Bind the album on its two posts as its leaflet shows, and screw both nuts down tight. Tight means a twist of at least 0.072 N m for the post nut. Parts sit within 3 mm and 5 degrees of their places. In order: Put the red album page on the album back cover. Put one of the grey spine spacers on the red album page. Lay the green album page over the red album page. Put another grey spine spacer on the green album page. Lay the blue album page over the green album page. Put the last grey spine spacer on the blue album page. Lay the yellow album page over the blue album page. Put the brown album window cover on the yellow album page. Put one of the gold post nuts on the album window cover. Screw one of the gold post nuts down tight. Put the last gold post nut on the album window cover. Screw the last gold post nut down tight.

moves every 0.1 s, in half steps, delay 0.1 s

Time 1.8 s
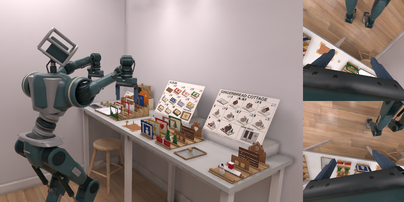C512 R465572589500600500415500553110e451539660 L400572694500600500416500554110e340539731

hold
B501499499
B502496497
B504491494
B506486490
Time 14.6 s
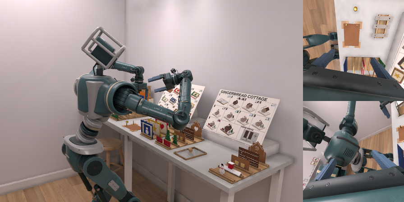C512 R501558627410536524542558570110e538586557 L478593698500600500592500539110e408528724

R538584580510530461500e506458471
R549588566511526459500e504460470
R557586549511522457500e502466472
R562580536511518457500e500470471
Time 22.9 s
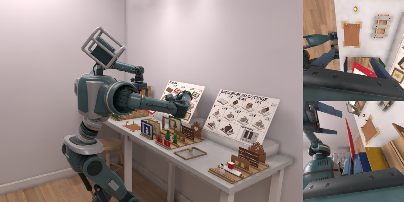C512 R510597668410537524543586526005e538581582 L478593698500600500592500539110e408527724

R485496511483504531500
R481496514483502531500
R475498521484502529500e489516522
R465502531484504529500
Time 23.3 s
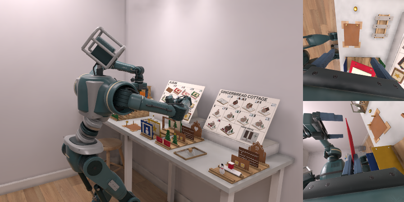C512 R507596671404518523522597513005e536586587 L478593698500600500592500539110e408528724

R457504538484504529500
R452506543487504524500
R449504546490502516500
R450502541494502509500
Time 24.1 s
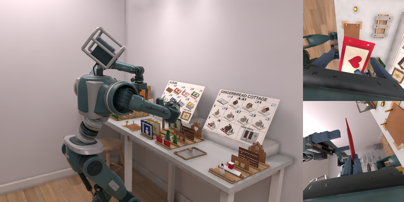C512 R489598686403500524500600500005e528592599 L478593698500600500592500539110e408528724

hold
R500500500
hold
hold
hold
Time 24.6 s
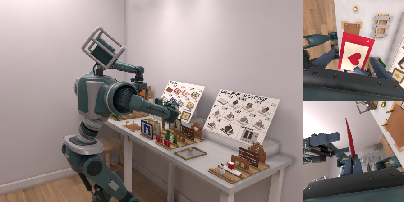C512 R488598687403500524500600500005e528592600 L478593698500600500592500539110e408528724

L500502500
L502506500
L502512500
L504516499
L505518497
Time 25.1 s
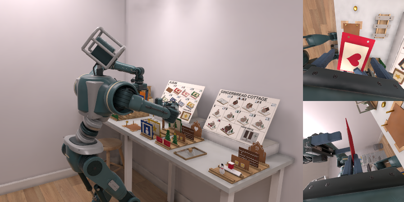C512 R488598687403500524500600500005e528592600 L478595698500600500592500539110e409528725

L504520499500502498500
L502520498
L502518500
L500512500
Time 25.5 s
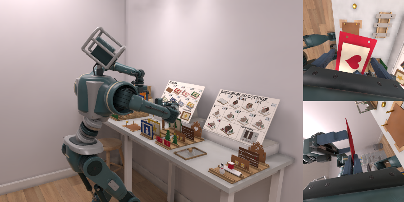C512 R488598687403500524500600500005e528592600 L479599697501600500592500539110e410530725

L500508500
hold
hold
L500500500500500500495
hold
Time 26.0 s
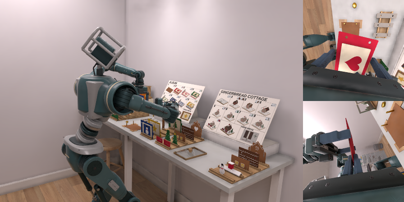C512 R488598687403500524500600500005e528592600 L479600698500600500592500539110e410530725

hold
L500500500500500500495
hold
L498500500500500500495
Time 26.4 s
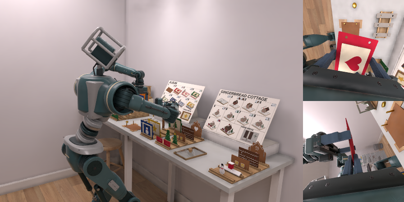C512 R488598687403500524500600500005e528592600 L479600698501600500592500539100e410530725

hold
L500500500500500500495
hold
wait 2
R502500500500500500523
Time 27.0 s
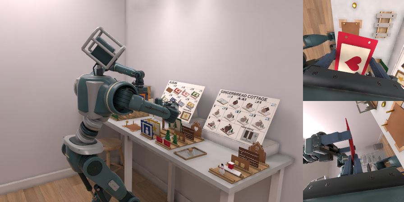C512 R488598687403500524500600500005e528592600 L479600698501600500592500539099e410530725

hold
hold
hold
L500498500
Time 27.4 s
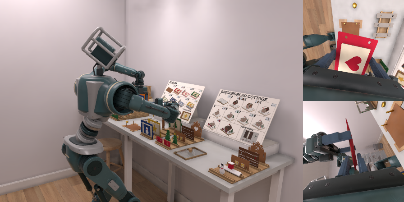C512 R488598687403500524500600500028e528592600 L479600697501600500592500539099e410530725

hold
R504500499
R511500496 L500500500
R522500492
R533498491
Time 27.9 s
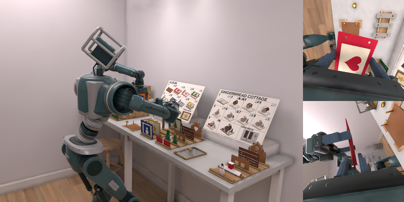C512 R490598687403500524500600500028e528592599 L479600697501600500592500539099e410530725

R543498489
R554500487
R556500485502500498500
R552502485504500493500
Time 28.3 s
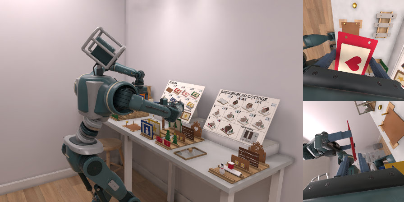C512 R500598684403500524500600501028e529590600 L479600697501600500592500539099e410530725

R547506483508498483500 L498504502
R540508484513496476500 L493514503500498500500
R536512485516496471500 L491526506500494500500
R535512487517496469500 L490538508500492500500
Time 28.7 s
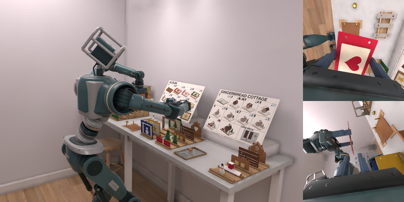C512 R510599680403512523514599509028e531585600 L478602698501600500592500540099e409532726

R537512490517498469500 L486550509500490500500
R537512490516498471500 L483562511500488500500
R535514487516496471500 L481568512500486500500
R534514487517496469500 L479568514500484500500
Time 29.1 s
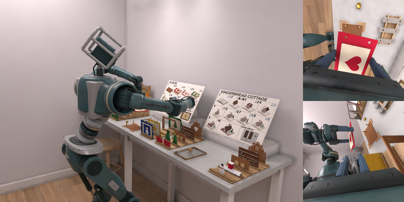C512 R518601678408531524536591521028e533580598 L475614700500600500588500547099e408537728

R534512487517496469500 L479566514500486500500
R537510488516496471500 L479562512500490500500e496520507
R539512488516496471500 L483556511500492500500e498524508
R539510490516498471500 L488546508e498536510
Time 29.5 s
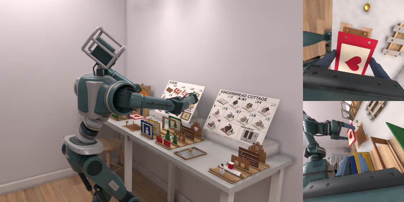C512 R526604675416548526554577533028e536576594 L470628703500600500583500555099e407543731

R539508490517498469500 L492536507502498500500e496534509
R537508490517496469500 L495528505
R539508490516496471500 L497522503
R539508490516496471500 L499514504
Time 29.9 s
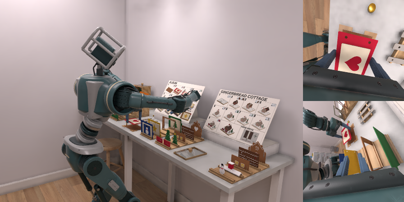C512 R534606672428562531569557544028e538574588 L469636704500600501582500557099e407548732

R541508490516498471500e510484465 L500508502
R539508490516498471500
R539508490516496471500
R539510490516496471500
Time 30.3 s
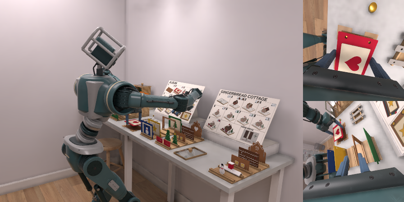C512 R543608670443573538579535551028e540571581 L469638705500600501582500557099e407549732

R541508488517496469500
R541506488517496469500
R537504491516498473500
R532506493513498476500
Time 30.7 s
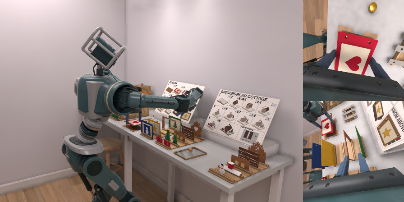C512 R551609668459579547582509556028e541571574 L469638705500600501582500557099e407549732

R526504493510498482500
R519502496509498488500
R511502498506500493500
R504502499
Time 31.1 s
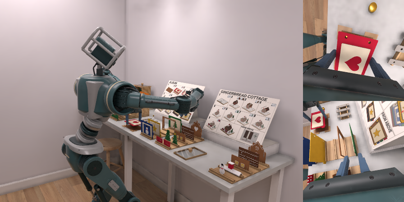C512 R556610667468579552581495558028e541571570 L469638705500600501582500557099e407549732

hold
hold
hold
L498502500498500500500
L498504500
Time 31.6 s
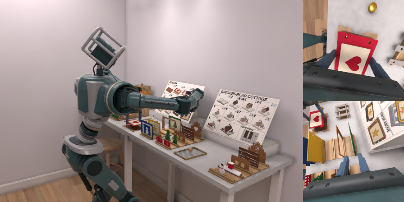C512 R557610666469579553582494557028e541571570 L469638705500600500582500557099e407549732

L498506502498500500500
L498508502
L500508500
L502508498e504512501
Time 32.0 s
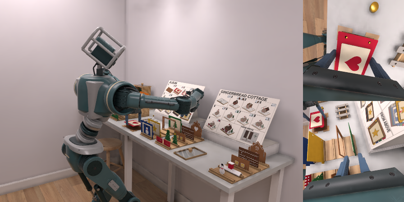C512 R557610666469579553582494557028e541571570 L468639705500600499582500557099e407550732

L502510498e497516503
L502512502e493518505
L502508502e500516502
L500508500
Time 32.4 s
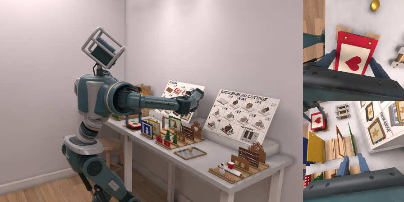C512 R557610666469579552582494557028e541571570 L469641705500600499582500557099e407553733

R500500500 L500508500
L500508500
L500508500
L500508500
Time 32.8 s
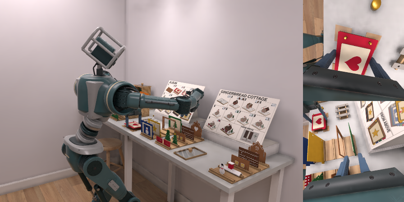C512 R557610666469579552582494557028e541571570 L469643705500600499582500557099e407554733

L500508500
L500510500
L500510500
L500508500
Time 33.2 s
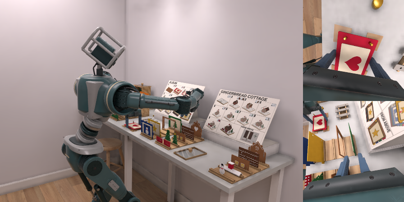C512 R557610666469579552582494557028e541571570 L469645705500600499582500557099e408555733

L500506500
hold
L500500500500500500500
hold
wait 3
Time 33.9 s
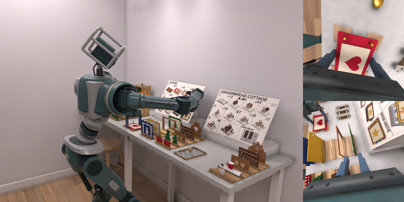C512 R557610666469579552582494557028e541571570 L469645705500600499582501557099e408555733

hold
L498500500500500500514
hold
hold
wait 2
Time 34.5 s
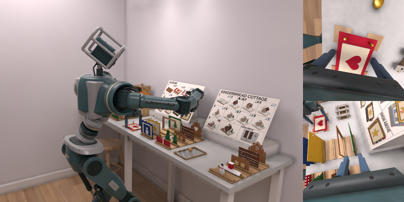C512 R557610666469579553582494557028e541571570 L468645705500600499582501557110e408555733

hold
L500494500
L500486498
L502476500
L502472502
L502466502
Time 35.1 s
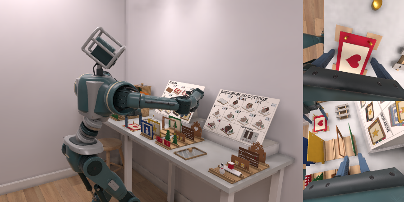C512 R557610666469579553582494557028e541571570 L469641705500600499582501557110e406553733

L507462506
L523470517
L541486529500498500500
L556498536
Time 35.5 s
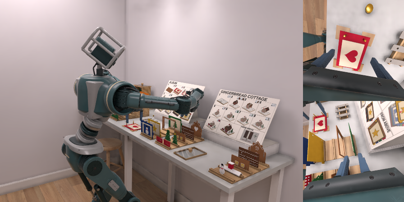C512 R557610666469579553582494557028e541571570 L472635708500600499582500557110e408551733

L563502540
L565500542
L562498544e546502487
L564496544
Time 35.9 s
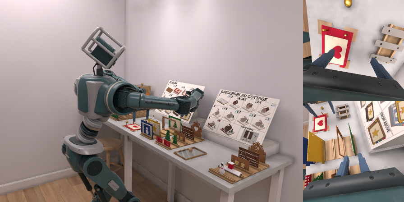C512 R557610666469579552582494557028e541571570 L486635717499600499582501557110e418553730

L566496547
L561502542
L552508536502500498500
L539514527
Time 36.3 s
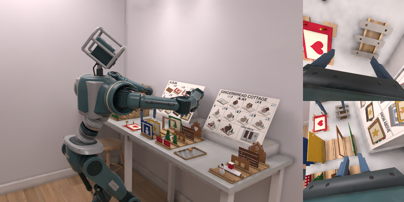C512 R557610666469579552582494557028e541571570 L499635726500600499582501557110e429557726

L526516520
L516516514
L510512510
hold
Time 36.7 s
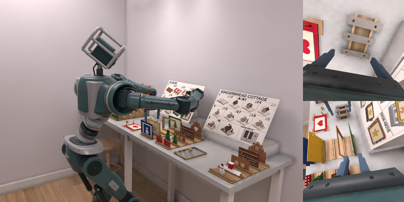C512 R557610666469579552582494557028e541571570 L504637729500600499582500557110e432559724

hold
hold
L500500500
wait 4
L500504500
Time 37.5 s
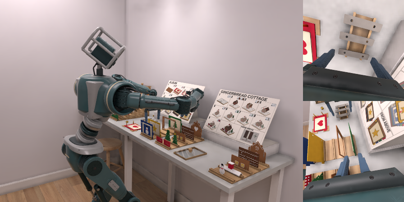C512 R557610666469579552582494557028e541571570 L505638730500600500582500557110e433560724

L500508500
L500512500
L500514502500502500500
L500514502
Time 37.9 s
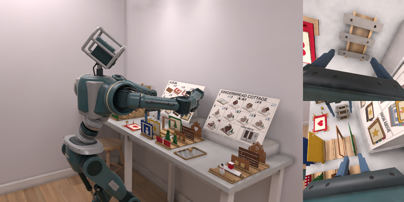C512 R557610666469579552582494557028e541571570 L505640730500600500582500557110e433561724

L500514500
L500510500
L500508500
hold
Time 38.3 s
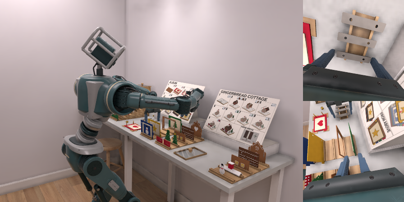C512 R557610666469579552582494557028e541571570 L505643730500600500582500557110e434562724

hold
L500500500500502500495
hold
L500500500500500502495
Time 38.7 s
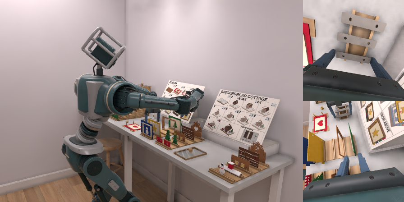C512 R557610666469579553582494557028e541571570 L505643730500600500583500556105e434563724

hold
L500500500500500500495
hold
hold
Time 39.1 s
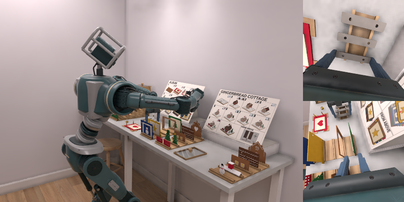C512 R557610666469579552582494557028e541571570 L505643730500600500583500556100e434563724

hold
L500494500500500500495
L500486500
L500478500
L498474500
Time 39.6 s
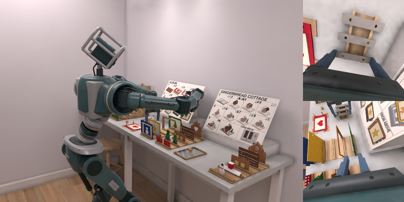C512 R557610666469579553582494557028e541571570 L505641730500600500583500556100e434562724

L482472496
L465474492
L447482491
L434492486
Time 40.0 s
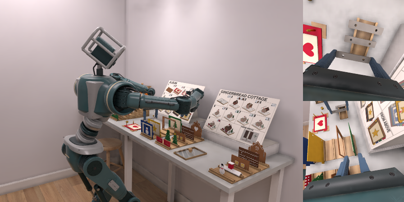C512 R557610666469579553582494557028e541571570 L498635729500600500583500556100e426557728

L429496487500498500500
L431494487
L430494483e440482514
L429494477
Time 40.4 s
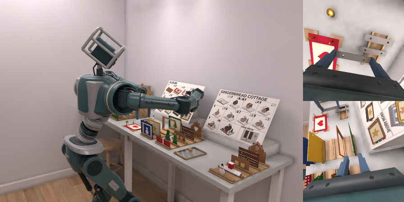C512 R557610666469579553582494557028e541571570 L482634726501600500582499557100e411553732

L431494469
L432498463
L439500462
L446502466
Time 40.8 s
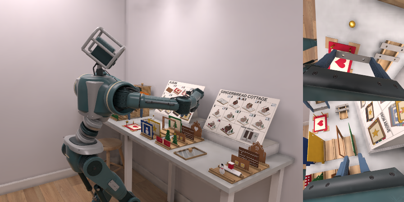C512 R557610666469579553582494557028e541571570 L468633719501600500582499557100e398552734

L462508478
L476514487
L489516496
L496512501
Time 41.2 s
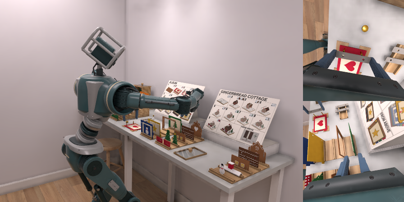C512 R557610666469579553582494557028e541571570 L462635715500600500582500557100e394553734

L500506502
hold
L500500500
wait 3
L500504502502500500500
L500506502
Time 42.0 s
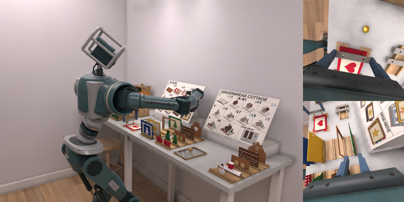C512 R557610666469579553582494557028e541571570 L461636715500600500582500557100e394554734

L500508502502498500500
L500508502
L500508500500500500500
L500508500
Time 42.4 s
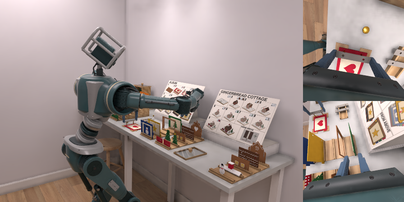C512 R557610666469579553582494557028e541571570 L461638716500600501582499558100e395554734

L500508500e506496499
L500510500
L500500500
L500492500
